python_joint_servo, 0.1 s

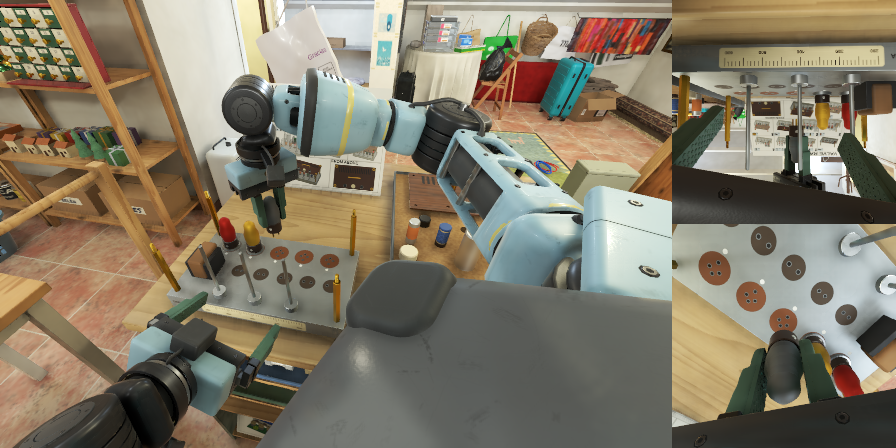R joints 115 59 -79 99 91 -100 55, 510 -348 982, 0 0 -100, 25 97 0, 30. L joints 109 14 -98 117 -156 40 -129, 411 -170 955, 33 -83 -45, 94 26 20, 110. Torso joints 405. Base. Head -55 40. Camera 163 -70 1320, 44 -63 -64, -82 -57 0
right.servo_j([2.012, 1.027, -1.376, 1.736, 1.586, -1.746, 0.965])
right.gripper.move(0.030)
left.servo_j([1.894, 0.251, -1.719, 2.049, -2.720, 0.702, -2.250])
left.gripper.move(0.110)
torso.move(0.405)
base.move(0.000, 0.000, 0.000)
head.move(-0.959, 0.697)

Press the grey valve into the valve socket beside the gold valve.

right.servo_j([1.966, 1.038, -1.394, 1.749, 1.556, -1.693, 0.963])
right.gripper.move(0.023)
left.servo_j([1.889, 0.251, -1.720, 2.046, -2.724, 0.699, -2.249])
torso.move(0.406)
head.move(-0.958, 0.697)
